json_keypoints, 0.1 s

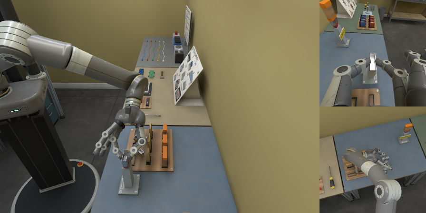R 513 477 190, 72 -39 -57, -44 -90 5, 9, tips 0 -17 175, 30 95 176, 0 15 177, -30 96 176. Base. Camera 974 432 721, -76 29 -59, 36 93 0
{"arm": {"points": [426.1, 523.7, 259.0, 519.5, 490.4, 189.7, 506.7, 464.3, 191.1], "thumb": [0.0, -17.5, 174.7], "index": [30.3, 94.6, 176.0], "middle": [0.0, 14.9, 177.2], "ring": [-30.3, 96.1, 176.1]}, "base": [0.0, 0.0, 0.000]}

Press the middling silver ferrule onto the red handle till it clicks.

{"arm": {"points": [426.2, 523.9, 253.8, 517.5, 486.6, 184.7, 508.7, 468.7, 185.6], "thumb": [0.0, 7.8, 161.5], "index": [30.3, 94.5, 176.0], "middle": [0.0, -23.7, 153.8], "ring": [-30.3, 95.7, 176.2]}}
